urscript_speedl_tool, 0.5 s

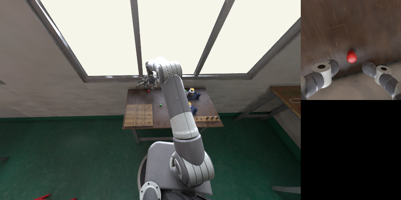R -13 763 721, -7 100 6, -95 -8 29, 37, tips 0 -31 176, 30 125 157, 0 29 178, -30 121 160. Base. Camera 1597, 0 80 60, 100 0 0

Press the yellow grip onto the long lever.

speedl(in_tool([-0.003, -0.001, -0.004, 0.00, 0.01, -0.26]), a=5)
rq_move(192)
set_thumb([0.000, 0.000, 0.000])
set_index([0.000, 0.000, 0.000])
set_middle([0.000, 0.000, 0.000])
set_ring([0.000, 0.006, -0.005])
set_base([0.001, 0.000, 0.004])
